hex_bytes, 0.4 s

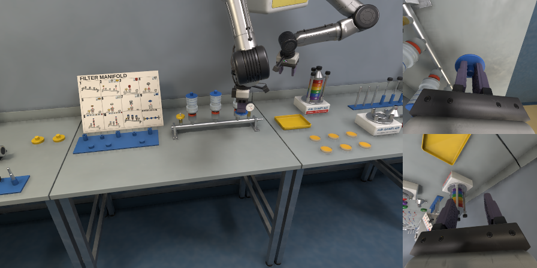R 431 445 1331, 23 91 35, -84 0 55, 53. L 176 541 1099, 0 100 0, -18 0 -98, 15. Base. Camera 732, -1 52 85, 100 1 0

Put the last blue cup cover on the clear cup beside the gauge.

8008008008008008006E77A34DB598800800800FFF800800800
